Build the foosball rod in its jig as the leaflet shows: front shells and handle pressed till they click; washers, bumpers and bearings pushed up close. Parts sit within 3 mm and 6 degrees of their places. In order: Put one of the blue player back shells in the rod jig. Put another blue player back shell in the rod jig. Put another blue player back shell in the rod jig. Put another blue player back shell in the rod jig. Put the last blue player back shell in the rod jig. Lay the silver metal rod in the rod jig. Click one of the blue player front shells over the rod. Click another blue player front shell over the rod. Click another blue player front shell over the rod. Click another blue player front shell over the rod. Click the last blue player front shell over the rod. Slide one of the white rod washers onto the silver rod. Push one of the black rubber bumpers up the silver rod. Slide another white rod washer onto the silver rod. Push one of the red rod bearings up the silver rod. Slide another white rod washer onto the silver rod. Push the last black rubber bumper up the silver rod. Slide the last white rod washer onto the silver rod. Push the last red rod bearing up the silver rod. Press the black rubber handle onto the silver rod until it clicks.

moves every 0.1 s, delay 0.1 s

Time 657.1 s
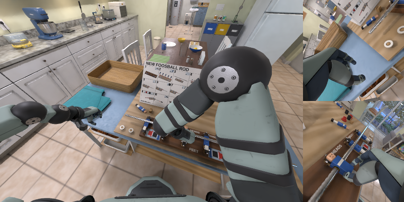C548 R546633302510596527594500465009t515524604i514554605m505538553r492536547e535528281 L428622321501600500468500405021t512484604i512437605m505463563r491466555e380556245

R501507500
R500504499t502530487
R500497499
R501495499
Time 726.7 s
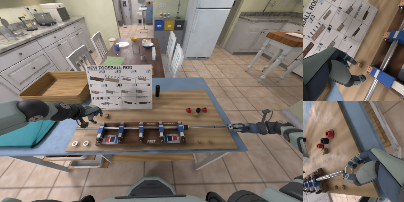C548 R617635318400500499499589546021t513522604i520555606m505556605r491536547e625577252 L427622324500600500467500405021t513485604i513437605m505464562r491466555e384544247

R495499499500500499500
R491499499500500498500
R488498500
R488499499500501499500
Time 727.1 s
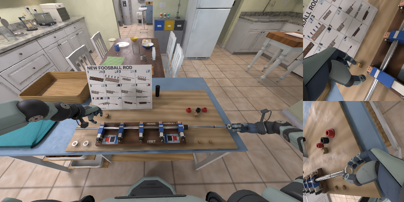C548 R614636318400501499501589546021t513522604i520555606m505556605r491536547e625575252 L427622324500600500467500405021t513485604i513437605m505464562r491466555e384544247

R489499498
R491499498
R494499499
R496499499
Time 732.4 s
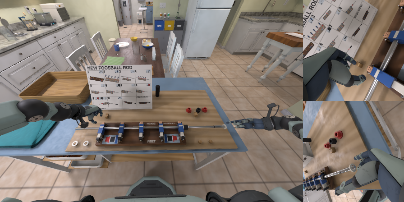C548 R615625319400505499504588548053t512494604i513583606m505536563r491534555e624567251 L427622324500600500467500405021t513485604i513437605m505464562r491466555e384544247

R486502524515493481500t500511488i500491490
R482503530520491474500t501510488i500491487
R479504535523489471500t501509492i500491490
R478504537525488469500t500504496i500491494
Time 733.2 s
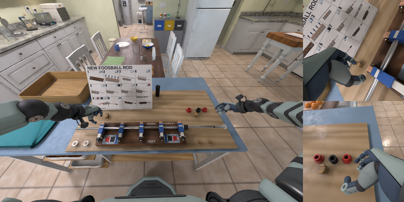C548 R602631344429570496530535589025t513513591i513566591m505536563r491534555e610548268 L427622323500600500467500405021t513485604i513437605m505464562r491466555e384544247

R484511523517492480500t500501500i500498500m500500499r500500501
R490511515511495486500i500498500r500499500
R496510508506498493500t500502500i500496500m500500499r500500499
R499506502503499497500t500499500i500501500m500500501r501500500
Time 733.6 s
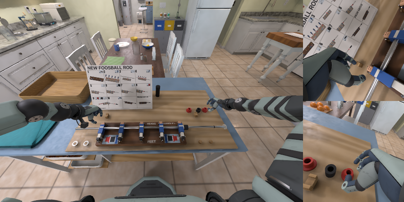C548 R596637356455589510524502597021t513516591i514562591m505536562r491534555e602547277 L427622323500600500467500405021t513485604i513437605m505464562r491466555e384544247

Rt500499500i500501500
Rr500500501
hold
hold
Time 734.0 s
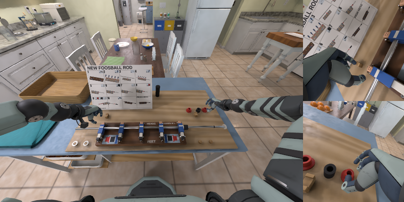C548 R596638356456589511524500597022t513515591i514563591m505536562r492534555e602547278 L427622323500600500467500405021t513485604i513437605m505464562r491466555e384544247

hold
hold
R501499499
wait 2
R500500499
R500503499
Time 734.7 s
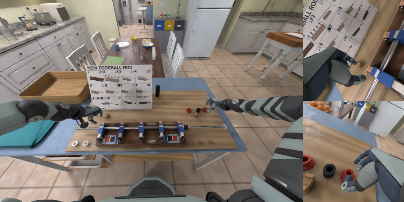C548 R596638356456589511524500597022t513515591i514563591m505536562r492534555e602547278 L427622323500600500467500405021t513485604i513437605m505464562r491466555e384544247

R500507499
R500513499
R500516500500501500500t500501500i500498500
R499514499t501505500i501495500
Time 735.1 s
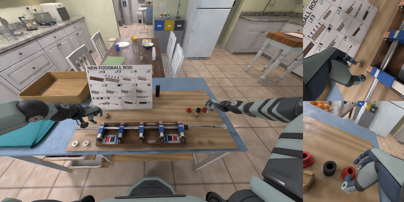C548 R596642356456589511524500597022t513515591i514563591m505536562r492534555e602550279 L427622323500600500467500405021t513485604i513437605m505464562r491466555e384544247

R499508499t501508500i501492500
R500503499t501511500i501490500
R500502499t501509500i500495500
Rt500501500i500500499
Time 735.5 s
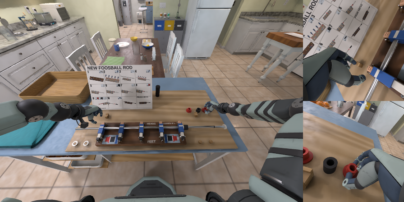C548 R596645356456589511524500597011t514522591i514556592m505536562r492534555e603553280 L427622323500600500467500405021t513485604i513437605m505464562r491466555e384544247

Rt500498498i501497498m500500499r500500499
Rt499501497i501493497m500500497r500500497
Rt500504497i501492497
Ri501494498m500500497
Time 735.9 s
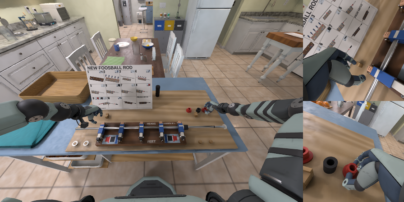C548 R596646356456589511524500597011t514521590i515554591m505536560r492534553e603553280 L427622323500600500467500405021t513485604i513437605m505464562r491466555e384544247

R500496498t500507498i501492498m500500497r500500498
R500492498500500501500r500500498
R501488497498503503500m500500497r500500498
R504486494494506505500
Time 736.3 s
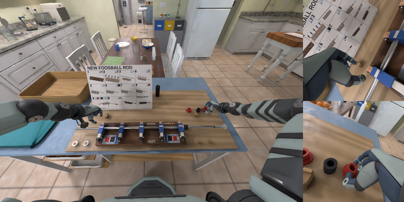C548 R596643356455589511526502597011t514522591i514555592m505536556r492534551e603551279 L427622323500600500467500405021t513485604i513437605m505464562r491466555e384544247

R508486489488511508500i502491496m500500498r500500498
R511489484483516512500
R514494480479521516500m500501498r500501498
R517497478477523518500
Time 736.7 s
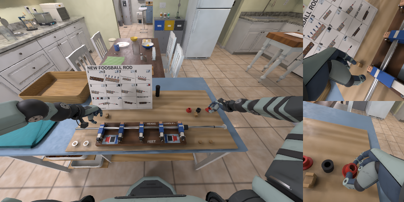C548 R600639350442581503544529585011t514522591i515555592m505537554r492534549e604547275 L428622323500600500467500405021t513485604i513437605m505464562r491466555e384544247

R518499477475524519500
R517498476475524519500m500501499r500501499
R516499476475524518500
R517499475475525518500
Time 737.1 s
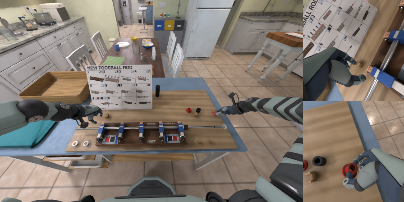C548 R607638340421562501554568549011t514522591i515555592m505538553r492535548e608549271 L427622323500600500467500405021t513485604i513437605m505464562r491466555e384544247

R516499475475524519500
R516498475475524519500
R516499474475524519500
R515498474476524518500
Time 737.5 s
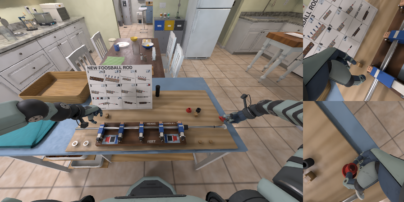C548 R612637331410543511544590507011t514522591i515555592m505538553r492536548e613553268 L427622323500600500467500405021t513485604i513437605m505464562r491466555e384544247

R514499474475524518500
R511498476477523518500
R507498479481519515500
R502498484485514511500
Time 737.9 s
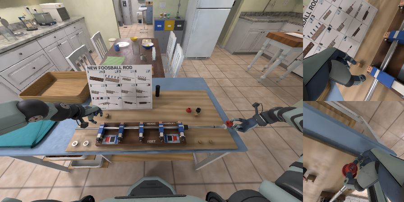C548 R618637322409525531513593465011t514522591i515555592m505538553r492536548e618561264 L427622323500600500467500405021t513485604i513437605m505464562r491466555e384544247

R497498490491508507500
R494499494496504504500
R495499497499501501500
hold
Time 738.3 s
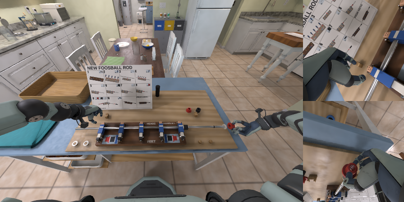C548 R617636318410521539500588453011t514522591i515555592m505538553r492536548e620563261 L427622324500600500467500405021t513485604i513437605m505464562r491466555e384544247

hold
R497499499500498500500
R494499498500497501500
R490498497500496502500
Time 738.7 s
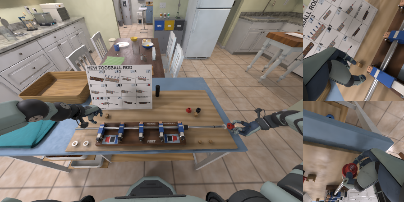C548 R616636318410521537501588453011t514522591i515555592m505538553r492536548e619563261 L427622324500600500467500405021t513485604i513437605m505464562r491466555e384544247

R487498496500496502500
R484499497500497501500
R480499498500498500500
R473499499
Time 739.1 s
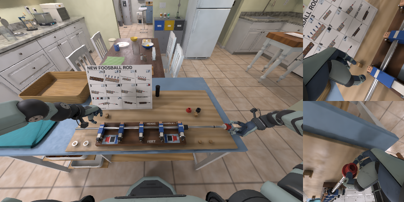C548 R609636317407519533501588453011t514522591i515555592m505538553r492536548e619561261 L427622323500600500467500405021t513485604i513437605m505464562r491466555e384544247

R465499498
R458499498
R453498498
R451498498
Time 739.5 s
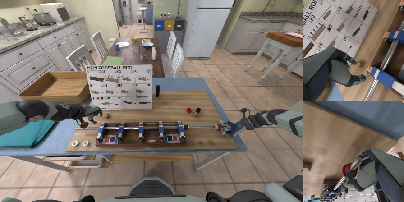C548 R595636317407519533502588453011t514522591i515555592m505538553r492536548e620558258 L427622323500600500467500405021t513485604i513437605m505464562r491466555e384544247

R450499498
R451499497
R451499497
R454499498
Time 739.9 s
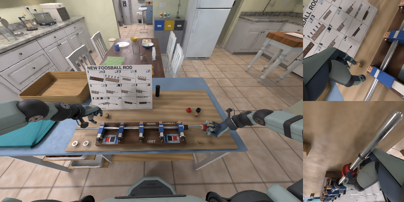C548 R572636317407519533502588453011t514522591i515555592m505538553r492536548e621558256 L427622323500600500467500405021t513485604i513437605m505464562r491466555e384544247

R458499498
R467499498
R478499498
R486499498501500500500
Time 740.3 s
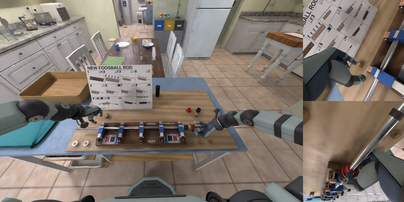C548 R557636317407519533502588453011t514522591i515555592m505538553r492536548e620559259 L427622323500600500467500405021t513485604i513437605m505464562r491466555e384544247

R492499498
R496499499t501508497i501491496r500501499
R497499499
hold
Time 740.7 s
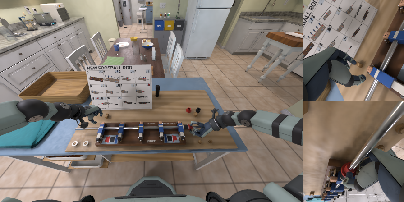C548 R555636317407519533501588453010t515523591i515553591m505538553r491536547e619559260 L427622324500600500467500405021t513485604i513437605m505464562r491466555e384544247

L498500499
hold
Lt500502501i501496501m500500504
Lt499510501i502490501m499496519
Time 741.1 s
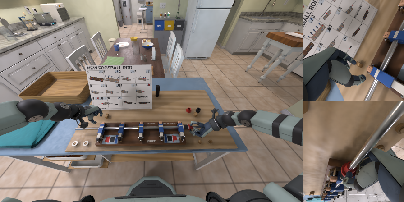C548 R555636317408519533501588453010t515523591i515553591m505538553r491537547e619559260 L427622324500600500467500405022t513485604i513437605m505464563r491466555e384544247

Lt500519501i505480501m499476537
Lt500522499i505480499m500456538
Lt500517497i505486498m501455524
Lt500509498i503492498m501467508
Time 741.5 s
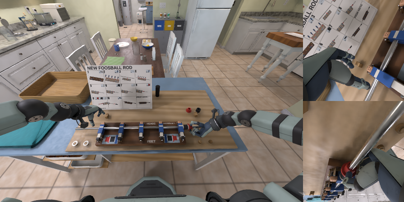C548 R555636317408519533502588453010t515523591i515554591m505538553r491537547e619559260 L427622324500600500467500405065t513504605i517416606m504436603r491466555e384544247

Lm501483500
hold
Rt499508497
Rt499506498i501493498 L498500499500499500500t500495501i501502501m500502500
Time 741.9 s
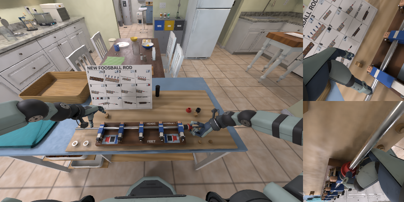C548 R555636317408519533502588453011t515522591i515554591m505538553r491537547e619559260 L427622324500600500467500405080t513510603i519412605m506411605r491466555e384544247

Rt500502499i501497499 L496501497500494500500t500491501i501506501m500506500
R497499498t500499500i500501500 L493502494500488500500t500489501i500509501m500509500
R498498498 L488504490500478500500t500488500i500510500m500511500
R499498497t500498500 L483506485500468500500t500489500i500510499m500511500
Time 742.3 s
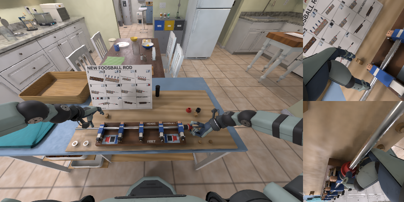C548 R555636316407519533502588453012t516522591i515555591m505538553r491537547e619559259 L425623321500600499485499401066t513499605i520421606m505419605r491466555e385543246

R500498495i500501500 L479507482500461501500t500489500i500510500m500511500
R502496492t499496500i499503500 L478507481500458501500t500494500i500510500m500511500
R507493489500499500500t498492501i499508500m500499503r500499502 L479507481500457501500t500494500i500505500m500505500e530474528
R510491485501498499500t498492500i499509500m500499506r500498505e504496485 L478507481500456500500t500496500i500504500m500505500
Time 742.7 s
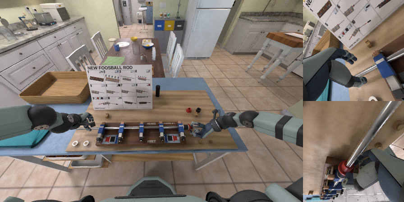C548 R556635314407519533502588453015t515519591i514557591m505538553r491537547e620559257 L417626315500600499536499407045t513490605i520432606m505431605r491466555e390536249

R511489483505493497500t499496500m500498506r500498506e502490485 L478508482500456500500t500496500m500501500
R511487484509488495500m500499506r500498506 L477508482500456501500t501488498i499506499m500506499r500500499
R510486488514480492500m500500504r500499504 L477508481500456501500t500499500i500502500m500502500r500500501
R508486492518474489500 L477507481501455501500t500493499i500505499m500505499r500500499
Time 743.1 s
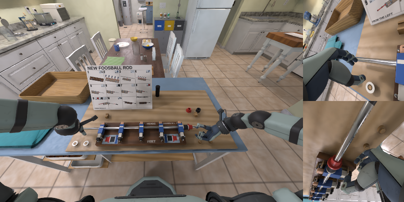C548 R561630307404523519516593466024t514514591i514565592m505536560r492534554e620552251 L406630306500600499589499454031t513481604i519437605m505436605r491466555e407528266

R505487495521471487500m500500502 L478508482501456501500t499505501i501499501m500499501r500500501
R504488497522469487500m500500501r500500501 L478509482500458500500i500499500m500499500e504511517
R504488500522469487500 L481511484500465500500e500512513
R504489502523469487500 L486512487500472500500i500499500e506508513
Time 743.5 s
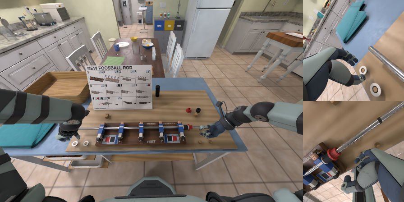C548 R563626305408538490538593502024t514514591i514565592m505536562r492534555e614542252 L399633300501600500600499506035t512484605i520436605m505436605r491466555e410531271

R504490504523469487500 L491511492500483501500e507506512
R505491505522469487500 L496509496500492500500e503506509
R504492506522469487500 Le500504504
R503493507522469487500
